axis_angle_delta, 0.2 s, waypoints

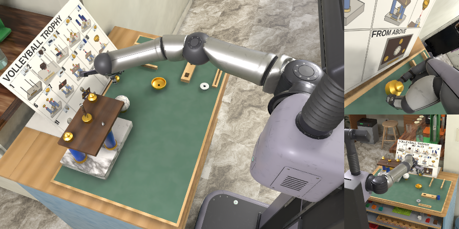R 655 -245 41, 0 0 -100, 27 -96 0, 12, tips 12 22 104, 12 56 106, 5 37 54, -8 35 49. Base. Camera 207 372 866, 19 -53 -83, -94 -33 -1

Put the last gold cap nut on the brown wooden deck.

position: -0.4 0.2 3.3; rotation: 0.03 0.03 1.00 2.0; gripper: 0.0; thumb: 0.0 0.6 -0.1; index: 0.1 -0.7 -0.1; middle: 0.0 0.0 0.0; ring: 0.0 0.0 0.0
base: 0.0 0.0 0.0
